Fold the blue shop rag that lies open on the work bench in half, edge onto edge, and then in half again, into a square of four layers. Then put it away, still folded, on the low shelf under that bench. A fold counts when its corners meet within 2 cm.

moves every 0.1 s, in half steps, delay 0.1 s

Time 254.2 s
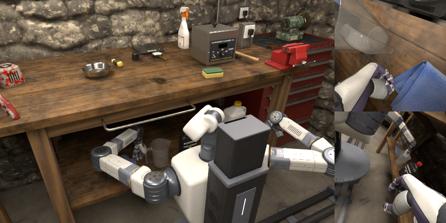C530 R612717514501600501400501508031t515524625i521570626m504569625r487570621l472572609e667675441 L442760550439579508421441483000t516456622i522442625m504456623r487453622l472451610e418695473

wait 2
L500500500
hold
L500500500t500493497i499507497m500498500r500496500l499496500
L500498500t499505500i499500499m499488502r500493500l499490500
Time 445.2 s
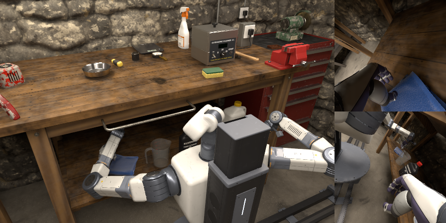C530 R612717514501600501400501509031t515524625i521570626m504569625r487570621l472572609e667675441 L407752537513599497597486481031t515476624i521430625m504430625r487429622l472427610e413718453

hold
L500500500
hold
L500504500
L502518499499502498500
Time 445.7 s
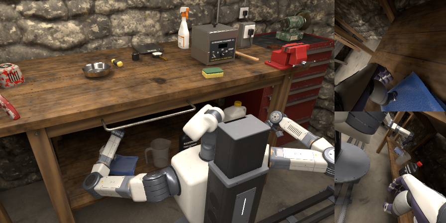C530 R612717514501600501400501508031t515524625i521570626m504569625r487570621l472572609e667675441 L407752537514599498598486483031t515476624i521430625m504430625r487429622l472427610e413718453

L506532500499502496500i500499500
L506534500499502498500i500500501
L502526499501500502500t500497500i500503500m500503500r500503500l500503499
L502516499501500504500t500496500i500501500m500501500
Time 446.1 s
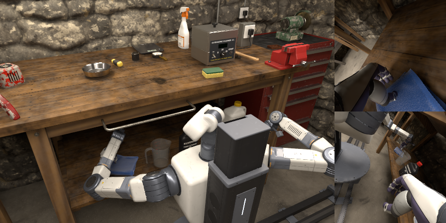C530 R612717514501600501400501508031t515524625i521570626m504569625r487570621l472572609e667675441 L408758537515599497597485482031t515476624i521430626m504430625r487430622l472427610e414721452

L506510498t500496500i500505500m500504500r500505500l500504500
L506504498t500499500i500502500m500502500r500505500l500505500
L506500498t500497499i500503499m500501500r500505500l500505500
L508498498500500506500t500497500i500505500m500504500r500504500l500504500
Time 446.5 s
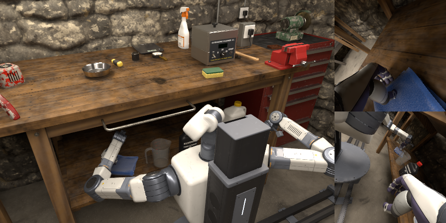C530 R612717514501600501400501509031t515524625i521570626m504569625r487570621l472572609e667675441 L409759537513599498597486482023t515472624i521434625m504434625r487435622l472433609e414722452

L510498499502500514500i500504500r500506500l500505500
L510496499504500522500t500498500m500505500r500506500l500505500
L512498497505500526500t500497500i500505500m500505500r500506499l500505500
L512498497504500522500m500505500r500506499l501505500
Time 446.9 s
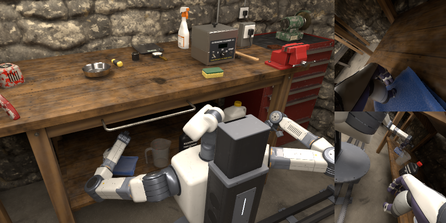C530 R612717514501600501400501509031t515524625i521570626m504569625r487570621l472572609e667675441 L410759537502600499598498482015t515469624i521438625m504438625r487442622l472439609e414722452

L510498499503500518500t499498501i500505500m500505500r500506500l501505500
Lt499497501i500505500m500505500r500505500l500505500
L502498499502500506500t500497500i500505500m500505500r500505500l500505500
L501492498t500495500i500506500m500505500r500505500l500505500
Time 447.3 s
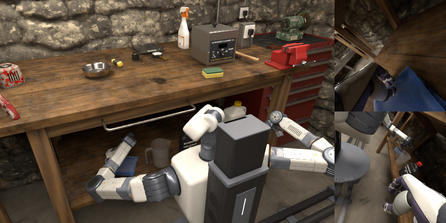C530 R612717514501600501400501508031t515524625i521570626m504569625r487570621l472572609e667675441 L411758537491600501598509482006t515465625i521444626m504444625r487449622l472445609e415723452

L503488497t500494500i500506500m500505500l500505500
L503482495t500494500i500507499m500506500
L503482495t500493499i500507498m500506499e494488500
Lt501489497i499507498m500504498
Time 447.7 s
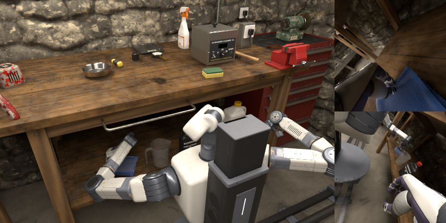C530 R612717514501600501400501508031t515524625i521570626m504569625r487570621l472572609e667675441 L412755536490600502598510482002t515465626i522447626m504448627r487453622l472451609e414723452

Lt501482495i499509497m501505497
L500500500t502477493i498511496m501506497
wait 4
L500498500
hold
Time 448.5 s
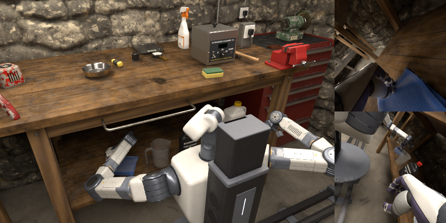C530 R612717514501600501400501508031t515524625i521570626m504569625r487570621l472572609e667675441 L412754536490600502598510482000t514464626i521448626m504448627r487453622l472451609e414721452

hold
hold
L501494496
L500490492
L499490488
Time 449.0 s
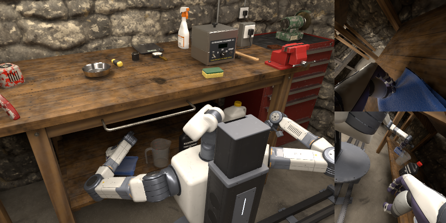C530 R612717514501600501400501509031t515524625i521570626m504569625r487570621l472572609e667675441 L412754535490600502598510482000t514464626i521448626m504448627r487453622l472451609e414721452

L498494486
L498500486
L496502486
hold
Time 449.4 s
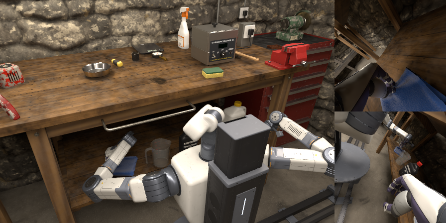C530 R612717514501600501400501508031t515524625i521570626m504569625r487570621l472572609e667675441 L412752533490600502598510482000t514464626i521448626m504448627r487453622l472451609e413721450

L499502496
hold
hold
hold
L500508500
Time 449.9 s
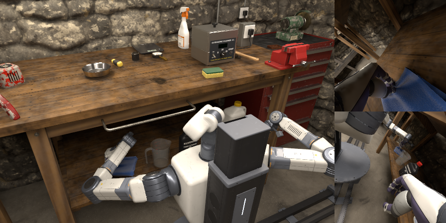C530 R612717514501600501400501509031t515524625i521570626m504569625r487570621l472572609e667675441 L412753531490600502598510482000t514464626i521448626m504448627r487453622l472451609e412721449

L498516501499498498500
L496520501
L496518501501500502500
L500518500503500510500
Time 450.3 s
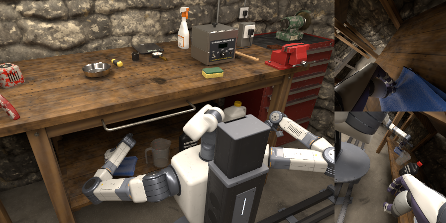C530 R612717514501600501400501508031t515524625i521570626m504569625r487570621l472572609e667675441 L411756532491600501598509482000t514464626i521448626m504448627r487453622l472451609e413722448

L502514499504500514500
L498510501502500506500t502484494i500508497m500504497r500497500l500497500
L494504502498500494500t501492497i500502499m500500498r500494500l500495500
L488502503498500486500t501504498i500490500m500491498r500489500l500487500
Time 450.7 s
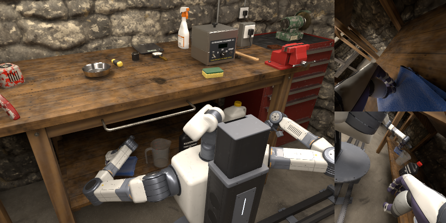C530 R612717514501600501400501508031t515524625i521570626m504569625r487570621l472572609e667675441 L411758532486599503597514482001t514464626i521449626m504448626r487452622l472450609e413723448

L488502503498500484500t501498498i500494500m500496499r500493500l500494500
L488502501497500488500t501508499i500484498m500486500r501489500l500489500
L490500501498500494500t501504499i500493499m500495500r500494500l500494500
L490500503t501513499i500489500m500490500r500489500l500490500
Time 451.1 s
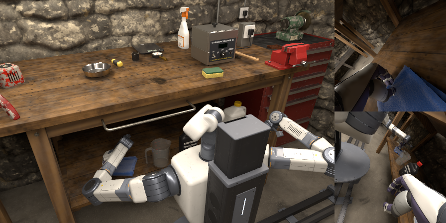C530 R612717514501600501400501508031t515524625i521570626m504569625r487570621l472572609e667675441 L409759532495600501598505482015t515468624i521438625m504438625r488440622l472438609e413723448

L492500502499500498500t500510499i500496500m500496500r500493500l500493500
L492500502500500500500t500512499i500494500m500493500r500492500l500492500
L494498502501500502500t500509500r500495500
hold
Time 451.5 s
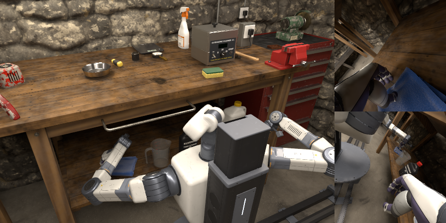C530 R612717514501600501400501509031t515524625i521570626m504569625r487570621l472572609e667675441 L407758532496600501598504482034t515479623i521430625m504430625r487430622l472428609e412722447

L500500500
Lt500501501
Lt500499501
Lt500498501
L500498500t500504500i500494500m500494500r500494500l500493500
L498488501t500505500
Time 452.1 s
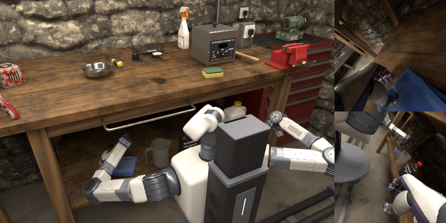C530 R612717514501600501400501509031t515524625i521570626m504569625r487570621l472572609e667675441 L407758532495600501598505482038t515482624i521429625m504428625r487428622l472426609e412722447

L498472501500502500500
L503458505499512496500e487474499
L506454509498520494500t500498500e487474497
L504468507499516496500
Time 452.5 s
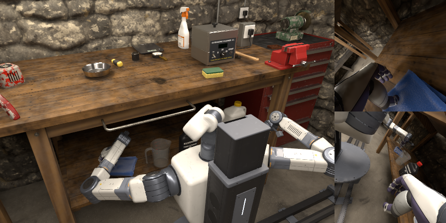C530 R612717514501600501400501508031t515524625i521570626m504569625r487570621l472572609e667675441 L407752533497600501597503477049t515487624i521423625m504423625r487422622l472420609e411720448

hold
hold
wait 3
Lt499502501i499496501m500504498r500501500
Lt500511502i498486502m501520487r501514494l501507499
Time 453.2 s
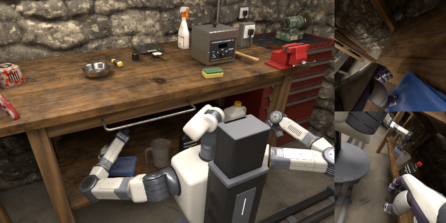C530 R612717514501600501400501508031t515524625i521570626m504569625r487570621l472572609e667675441 L408749534498600500596502472047t515484624i521423625m504423625r487422622l472420609e410718447

Lt500520501i496478500m501528472r502533476l504526492
Lt500523498i495479498m502527458r502535456l507540471
Lt500517497i498485497m500514465r504520454l505531457
Li498493498m501505483r502506472l505513463
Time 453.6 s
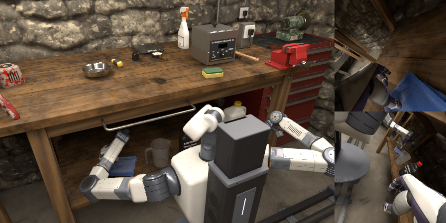C530 R612717514501600501400501508031t515524625i521570626m504569625r487570621l472572609e667675441 L408749534498600500596502472062t515503625i518402626m505452596r489455597l475448599e410718447

Li498498499m501501492r500501491l501502482
Lr500500498l501500495
L500500500500502500500t500495501i499505501r499499496l500499496
L505500503499510498500t500489501i500512501
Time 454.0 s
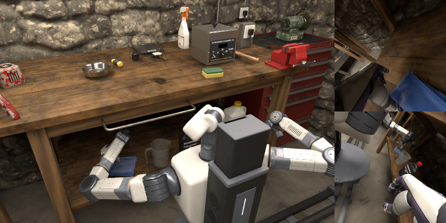C530 R612717514501600501400501508031t515524625i521570626m504569625r487570621l472572609e667675441 L408749534498600500596502472071t515512623i515395624m506457576r491461570l479462563e410718447

L512500505499518498500t500485501i500512501r500500498
L519498509499526498500t500487500i500508499l500500499
L523498510499532496500t500488500i500509499
L526498512499536496500t500487500i500511500
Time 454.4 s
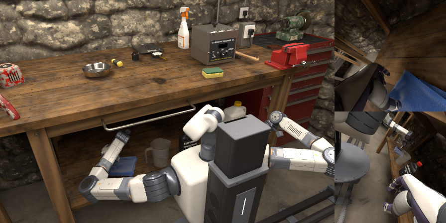C530 R612717514501600501400501508031t515524625i521570626m504569625r487570621l472572609e667675441 L410749535499600500592501461049t515497624i515409626m506457575r490460566l479461560e410717446

L526500512499538496500t500487500i500513500
L524498512499536498500t500489500i500512500
L524498512499536498500t500491500i500510500
L524498512499536498500t500499500i500503500m500500499
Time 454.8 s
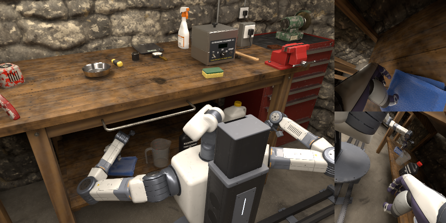C530 R612717514501600501400501509031t515524625i521570626m504569625r487570621l472572609e667675441 L415749537501600499579498438027t515483624i515424625m506457575r490460566l479461560e409717444

L524498512497538497500t500499500i500503500e494490493
L525498510497536497500i500503500e495490497
L525498510498536499500t501494499i501508499m500500499r500500498l500500499e496490499
L526500512498536499500t500498500i500502500m500500501r499500500l501500500e498496501
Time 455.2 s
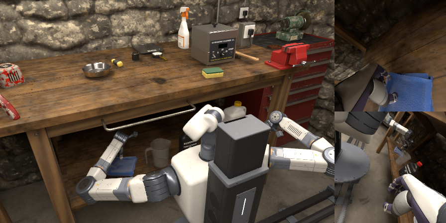C530 R612717514501600501400501509031t515524625i521570626m504569625r487570621l472572609e667675441 L420749540502600497560496420022t515480624i515429625m506457574r490460566l479461560e408715443

L524498512498536499500t500492499i500506499m500500499r500500499l500500499
L524498512499536496500t499500500i499497500m500499501r500500501l500500501
L524500512499536496500t500501500
L523500510498536499500
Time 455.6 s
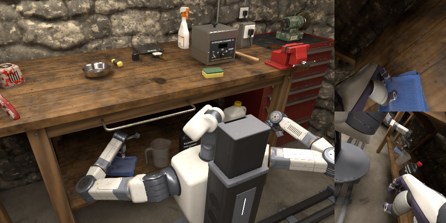C530 R612717514501600501400501509031t515524625i521570626m504569625r487570621l472572609e667675441 L426749542502600494536494407013t515474624i515434625m506457573r490460565l479461559e408715444

L523500510498536501500
L523500510498538501500
L523500510498536499500
L523500510496536499500
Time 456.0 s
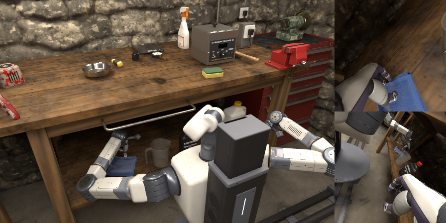C530 R612717514501600501400501509031t515524625i521570626m504569625r487570621l472572609e667675441 L431749544501600492510492401018t515476624i515430625m506456574r490460566l478461560e408714446

L523500510496536501500
L522502511498536501500
L521502509498536501500
L520504507498536499500
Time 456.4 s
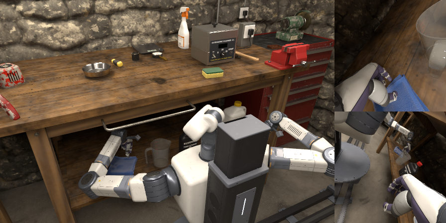C530 R612717514501600501400501508031t515524625i521570626m504569625r487570621l472572609e667675441 L435749546498599490484489402018t515476624i515430625m506456574r490460566l478461560e410714450

L518504506498538501500
L516504506498538501500
L518504506498536501500
L516506504498536501500
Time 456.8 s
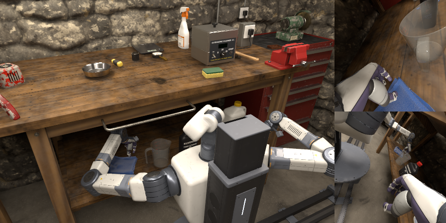C530 R612717514501600501400501508031t515524625i521570626m504569625r487570621l472572609e667675441 L439749548495599489458488410018t515476624i515430625m506456574r490460566l478461560e412714454

L514508505498536501500
L513508503498536501500
L513508503499536502500e509494518
L511508501501532502500
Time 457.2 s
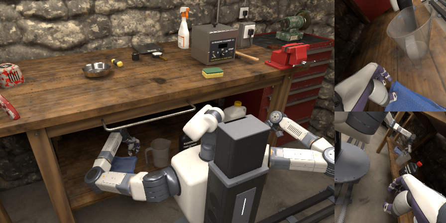C530 R612717514501600501400501508031t515524625i521570626m504569625r487570621l472572609e667675441 L442751548492599489436486424018t515476624i515430625m506456574r490460566l478461560e414715459

L509506502500526500500
L509504502498520501500
L506502500498516501500
hold
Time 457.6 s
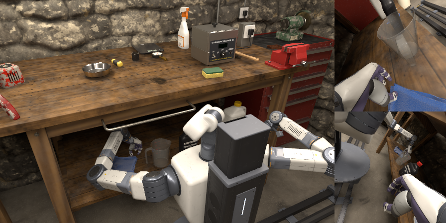C530 R612717514501600501400501508031t515524625i521570626m504569625r487570621l472572609e667675441 L444752549489599491423485438018t515476624i515430625m506456574r490460566l478461560e416714462

L500502500
hold
hold
L500514500502500499500
L500528500504500499500
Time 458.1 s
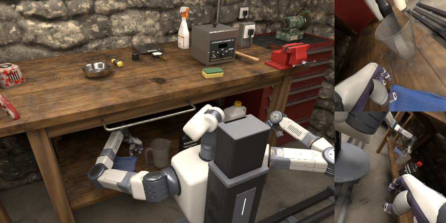C530 R612717514501600501400501508031t515524625i521570626m504569625r487570621l472572609e667675441 L444752549488599491420485441018t515476624i515430625m506456574r490460566l478461560e416714463

L498532501t500495499i500504499m500501499r500500499l500500499
L498524501t500497500i500503500m500501500r500499500
L499516498t500497500
L497510497t500498501i500502501l501500500
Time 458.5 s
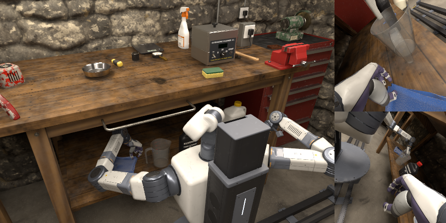C530 R612717514501600501400501509031t515524625i521570626m504569625r487570621l472572609e667675441 L444758549489599492420486441014t515474624i515433625m506457574r490460566l478461559e417717461

L495504495499500502500t500497500i500503500
L495500495t500497500i500504500
L495498495503500495500t500496500i500505500r500501500
L493496496508500490500
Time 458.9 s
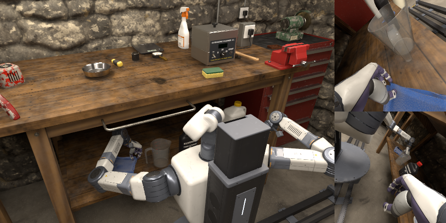C530 R612717514501600501400501509031t515524625i521570626m504569625r487570621l472572609e667675441 L443759548488599492421485441009t515470624i515435625m506457574r490459566l479461559e416717461

L490496494512500484500t500497500i501505500
L490498492515500479500t500497500i501505500
L490498492515500479500t500497500i501505500
L490500494512500482500t500497500i500505500
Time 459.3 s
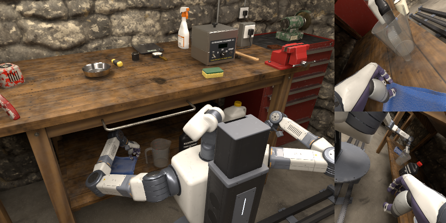C530 R612717514501600501400501508031t515524625i521570626m504569625r487570621l472572609e667675441 L442758547499600500420499441003t515466624i516441626m506457574r490460566l479461559e415719456

L495500495508500490500t499497500i500505500
L495500497505498495500t499497501i500505500
Lt500497500i501506499
L500498500t500496500i501507498
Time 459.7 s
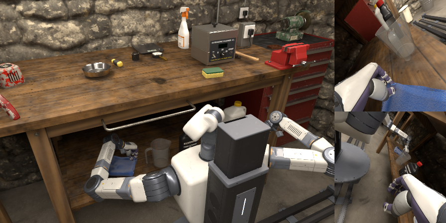C530 R612717514501600501400501509031t515524625i521570626m504569625r487570621l472572609e667675441 L441758546507600506420509440000t515463624i516445626m506457574r490460566l479461559e414722451

L501494502t500494500i501507498
L499486502i500502500
L499482502t500494498i501506498
L501482502t501489496i502512496m500499498r500499498l500500499
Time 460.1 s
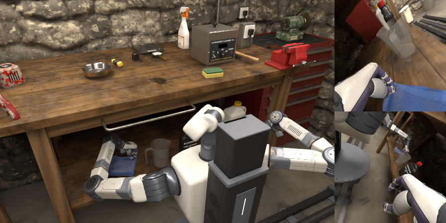C530 R612717514501600501400501509031t515524625i521570626m504569625r487570621l472572609e667675441 L441757547508600506420510440000t515462626i516446626m506457574r490460566l479461559e414721451

L501490502t501485494i503516494m500500497r500500497l500500497
Lt501483494m500500497r500500497
L500500500t501482494i502514494m500500497r500500497l501500497
Lm500500497r500500497
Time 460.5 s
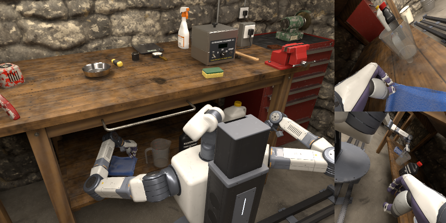C530 R612717514501600501400501508031t515524625i521570626m504569625r487570621l472572609e667675441 L441754547508600506420510440000t516463626i518449625m506457572r490460563l479461557e414721452

Li503515494m500500497r500500497l501499498
Lm500500497r500500497l500500498
L499496504500502500500m500500497l500500498
L499494511499502498500m500500497r500499497l500500498
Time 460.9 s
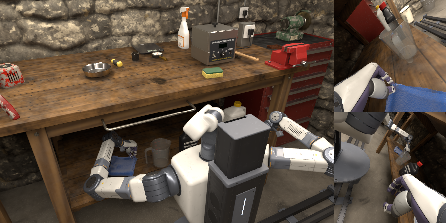C530 R612717514501600501400501508031t515524625i521570626m504569625r487570621l472572609e667675441 L441754547508600506420510440000t517461625i520447626m506457568r490460560l479460554e413721452

L500496515m500500497l500499498
L499500513
L499504513m500499498r499499499l500499499
L499506511l500499499
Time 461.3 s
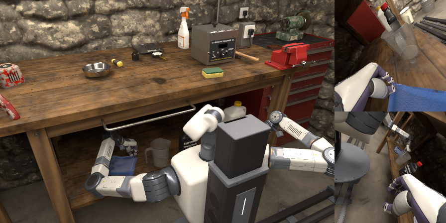C530 R612717514501600501400501508031t515524625i521570626m504569625r487570621l472572609e667675441 L441754549508599506420510441000t517462625i521448626m506456564r491459557l479459552e415720455

L500506506m500499499r499499499
Lr500499499
Lr500498499
hold
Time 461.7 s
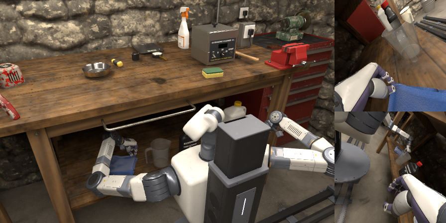C530 R612717514501600501400501508031t515524625i521570626m504569625r487570621l472572609e667675441 L441755551508599506420510441000t517462625i521448626m506455563r490457556l478458551e415720456

hold
L500508500
L500516500
L499518498505500495500
L498514494508500490500t499484495e495510483
L501508496505500495500t499489496i498512495m500500502r500501502l500501501
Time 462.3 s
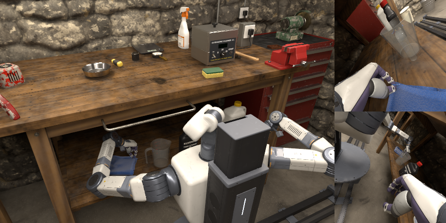C530 R612717514501600501400501509031t515524625i521570626m504569625r487570621l472572609e667675441 L441757551510599507420512441000t517462625i521448626m506455563r490457556l478458551e416722455

L504504501499500502500t498496498i497504498m500500506r500501504l501502506
L510500506494500508500t498507499i496491500m500503509r500503507l501502505
L510500508491500513500t499503499i497495499m500501508r500502507l500501503
L508502508491500513500t500511499i497486498m500500506r500501505l500500502
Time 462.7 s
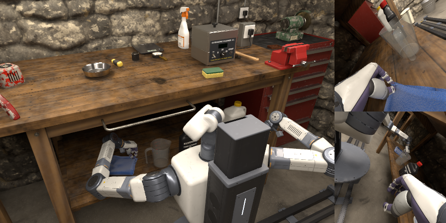C530 R612717514501600501400501509031t515524625i521570626m504569625r487570621l472572609e667675441 L442758551510599507420512441000t515463625i517446626m506456569r490459560l479460555e415721455

L508502506492500510500t500507500i499494500m500500502r500500502
L508500506495500505500t500513499i499490500m500500501r500500502l500500502
L508500506497500503500t500512500i500494501l500500502
L505500505t500513499i500493500
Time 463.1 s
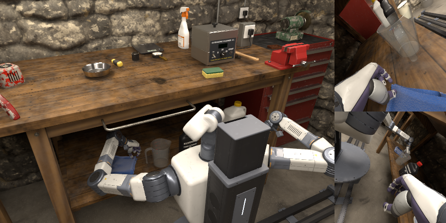C530 R612717514501600501400501509031t515524625i521570626m504569625r487570621l472572609e667675441 L443758552503600502420503441011t515472624i515435625m506457574r490460565l478461557e416719459

L505500505t500509500i500496500
Ll501500501
L502500501501500502500t500502500
L500500500t500500501
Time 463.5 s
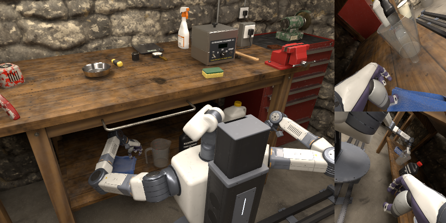C530 R612717514501600501400501508031t515524625i521570626m504569625r487570621l472572609e667675441 L444758553502600501420502441027t515484623i515429625m506457574r490460566l478461559e417719460

Lt500498501
Lt500497501
Lt500500501i500496500
L500492500t500501500
